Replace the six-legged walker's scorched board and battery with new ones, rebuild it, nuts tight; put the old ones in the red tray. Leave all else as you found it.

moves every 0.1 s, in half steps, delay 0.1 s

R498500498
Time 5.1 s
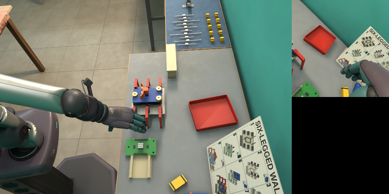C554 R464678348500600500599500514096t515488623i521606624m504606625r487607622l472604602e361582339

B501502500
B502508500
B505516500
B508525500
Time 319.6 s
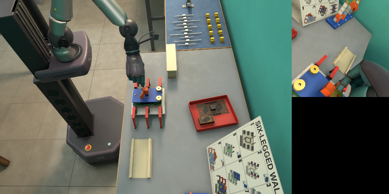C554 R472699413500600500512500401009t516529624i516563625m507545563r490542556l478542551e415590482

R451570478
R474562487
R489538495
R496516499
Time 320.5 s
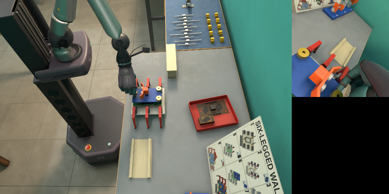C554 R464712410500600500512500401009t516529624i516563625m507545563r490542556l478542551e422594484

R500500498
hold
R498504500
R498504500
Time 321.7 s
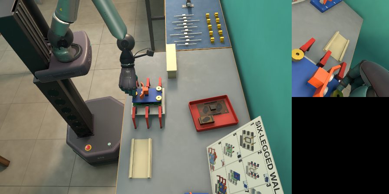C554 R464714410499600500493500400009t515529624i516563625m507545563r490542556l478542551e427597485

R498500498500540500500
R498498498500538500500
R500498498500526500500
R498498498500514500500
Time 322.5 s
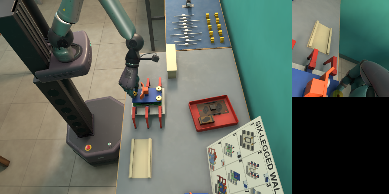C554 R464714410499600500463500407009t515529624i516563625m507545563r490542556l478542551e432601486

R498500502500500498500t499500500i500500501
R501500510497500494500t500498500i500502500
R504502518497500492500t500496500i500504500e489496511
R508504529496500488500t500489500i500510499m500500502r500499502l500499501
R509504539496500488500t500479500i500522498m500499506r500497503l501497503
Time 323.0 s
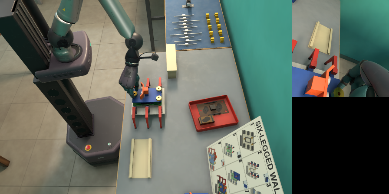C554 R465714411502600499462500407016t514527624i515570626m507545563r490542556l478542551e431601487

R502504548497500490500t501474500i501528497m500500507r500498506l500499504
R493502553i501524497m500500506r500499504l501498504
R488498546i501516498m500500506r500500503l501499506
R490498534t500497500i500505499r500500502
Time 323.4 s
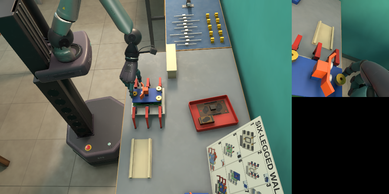C554 R466714418507600497463500407054t515502625i516600624m507544570r490540561l478540555e428600492

R499498522i499493502r500500502l500500503
R506500517i499489503r500500502
R511500511i499488503r500500502l500500501
R517500504i500490502r500500502
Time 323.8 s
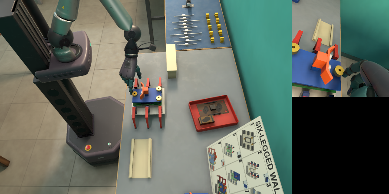C554 R465714424507600497462500407057t515499625i514600624m507544574r490540564l478539559e425600495

R527500492i501491502
R536500481i502496501
R535500477
R527502474i504504500
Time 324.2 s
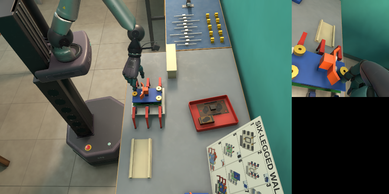C554 R470714423507600497462500408051t515499625i513587626m507544574r490540565l479539560e427601495

R509500473i503505499
R497498474i502507499
R489498479i500505499
R486500488i498504499
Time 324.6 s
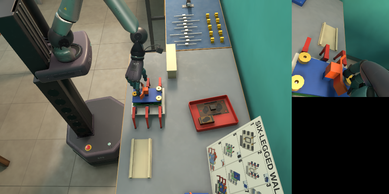C554 R472714419507600497462500407053t515499625i517591626m507544574r490540565l479539560e430602493

R477500497i498503499
R469498506i498502499
R463498513
R460498519i497500500
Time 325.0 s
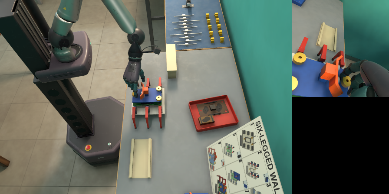C554 R469714418508600497463500407057t515499625i519599625m507544574r490540565l479539560e429601492

R471498526i496495501
R488500528i496492502
R501500524i497491502
R506500517i499493501
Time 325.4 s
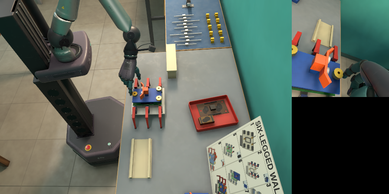C554 R464714422508600497463500407057t515499625i514598625m507544574r490540565l479539560e426600495

R511500509i500497501
R516500502i502501500
R527498492
R536498485i502502500
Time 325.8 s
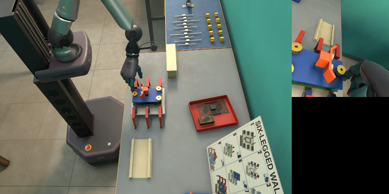C554 R467714424507600497462500407053t515499625i512592626m507544574r490540565l479539560e426600496

R536498479i503504500
R525498475i504507499
R509498473i503508499
R496498470i502509498
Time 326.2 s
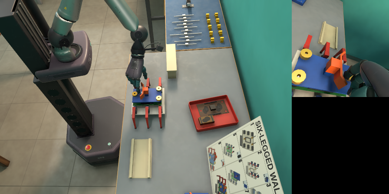C554 R472714422507600497462500407052t515499625i515589626m507544574r490540565l479539560e429602494

R489500477
R484502486
R477502497i499500500
R471500506i498497501e486488500
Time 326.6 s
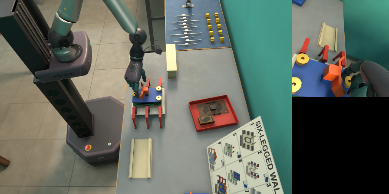C554 R471714418507600497463500407056t515499625i517598625m507544574r490540565l479539560e430602493

R465500511
R464500517i497494501
R473500524i497491501
R488498528i497489502
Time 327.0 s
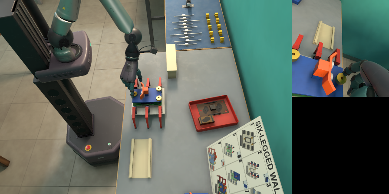C554 R465714419508600497463500407058t515499625i516600624m507544574r490540565l479539560e428600493

R501498524i498490502
R509498519i499491501
R513498510i501495500
R516498502i501500500
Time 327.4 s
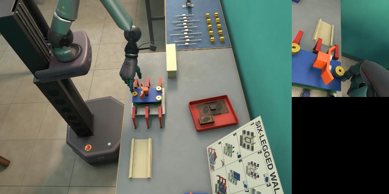C554 R466714424508600497462500407052t515499625i513589626m507544574r490540565l479539560e426600495

R525498491i501504500
R532498484i501506500
R532500480i503507499
R521500477i503510499
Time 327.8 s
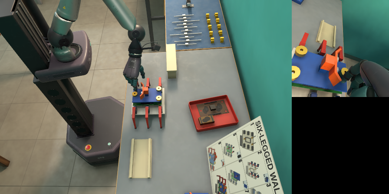C554 R469714424507600497462500407051t515499625i513587626m507544574r490540565l479539560e428601495

R507500473i502510499
R496498470i501511499
R489498475i500509498
R484498486
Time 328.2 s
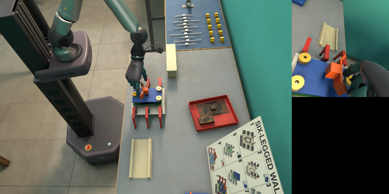C554 R472714419507600497462500407056t515499625i516597625m507544574r490540565l479539560e430602493

R478500499i499499500
R472500506i499495501
R479500507
R484500504i498494501
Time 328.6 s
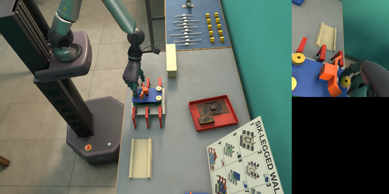C554 R469714418508600497463500407057t515499625i517600625m507544574r490540565l479539560e429601492

Ri497492501
R496500503i497491501
Ri497490501
Ri497489501
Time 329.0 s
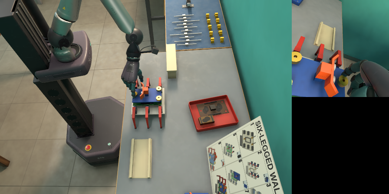C554 R467714418508600497463500407057t515499625i516600624m507544574r490540565l479539560e428601493

Ri497488501
Ri498487502
Ri499487502
Ri500486502
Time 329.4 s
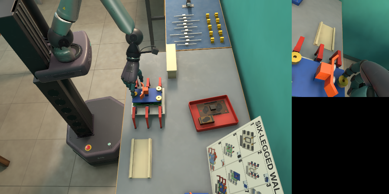C554 R467714418507600497463500407057t515499625i514599624m507544574r490540565l479539560e429601493

R495500509i500485502
R484500516
R479500523i500484502
R486500528i501484502
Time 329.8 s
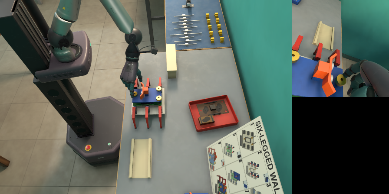C554 R466714419507600497462500407056t515499625i513597625m507544574r490540565l479539560e428600493

R497500527i502486501
R505500524
R508500515i501502500
R513500506i500510500
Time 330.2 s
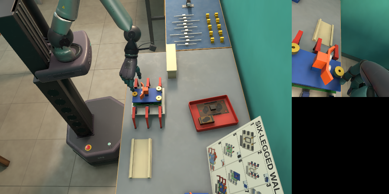C554 R465714424507600497463500407048t515499625i515581626m507544574r490540565l479539560e426600496

R520500497i500512499
R529500488
R534500481i501506499
R529498476i503507499
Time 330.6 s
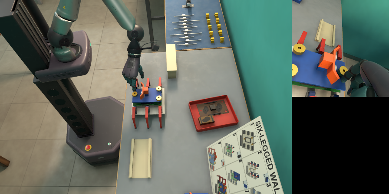C554 R468714424507600497462500407052t515499625i513588626m507544574r490540565l479539560e427601496

R517498474i503509499
R500498472i502510499
R492498473i501511499
R487498479i500509499
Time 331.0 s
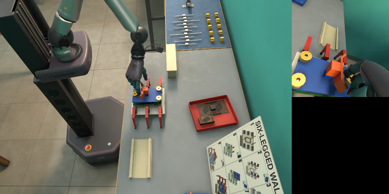C554 R472714420507600497462500407053t515499625i516591626m507544574r490540565l479539560e430602494

R481498490
R474498501i499498500
R469500508i498495501
R465500513i497494501
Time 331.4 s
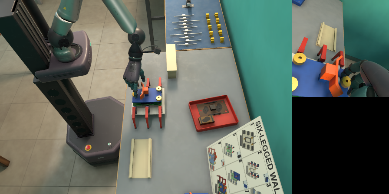C554 R469714418508600497463500407057t515499625i518600625m507544574r490540565l479539560e430602493

R468500518i497492501
R481500523i497490501e483492506
R493500525i498489501
R503500522i499490501
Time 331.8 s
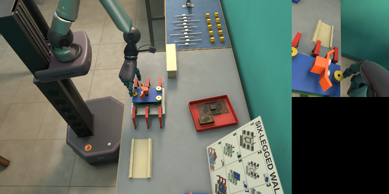C554 R465714420508600497463500407057t515499625i515599625m507544574r490540565l479539560e426600494

R508498517i501492501
R513498508i501498501
R520500499i501504500
R531500490i501505500
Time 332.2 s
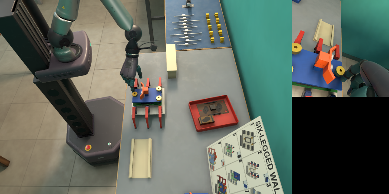C554 R466714424507600497462500407052t515499625i514589626m507544574r490540565l479539560e426600495

R534500483i502506499
R532498480i503508499
R517498476i503509499
R503498473i502510499
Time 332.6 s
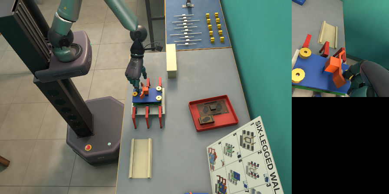C554 R472714423507600497462500407052t515499625i515589626m507544574r490540565l479539560e429602494

R492498473i501510499
R487500479i500505499
R483500490i499502499
R476500499i499498500
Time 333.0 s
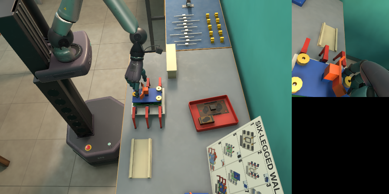C554 R471714418507600497462500407057t515499625i516599625m507544574r490540565l479539560e430602492

R471498508i499496501
R466498515i498495501
R468498520i497493501
R479500527i497490501
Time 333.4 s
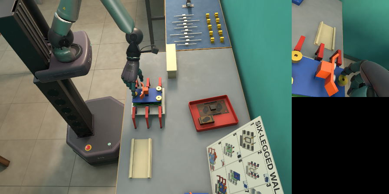C554 R467714419508600497463500407059t515499625i517602624m507544574r490540565l479539560e428601493

R493500527i497488502
R503500524i499488502
R510498517
R513498506
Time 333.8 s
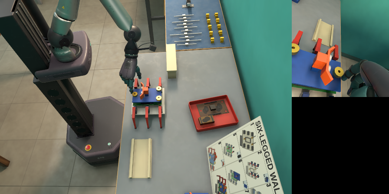C554 R465714423507600497462500407054t515499625i513593626m507544574r490540565l479539560e426600495

R520498497i501503500
R529500488i501505499
R536500481i502506499
R531500476i503508499
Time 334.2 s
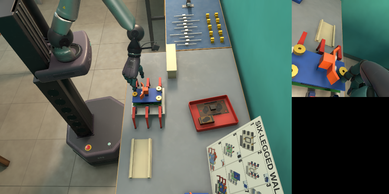C554 R469714424507600497462500407051t515499625i513587626m507544574r490540565l479539560e427601496

R517500474i503509499
R502498471i502510499
R493498475i501510499
R487498481i500503500
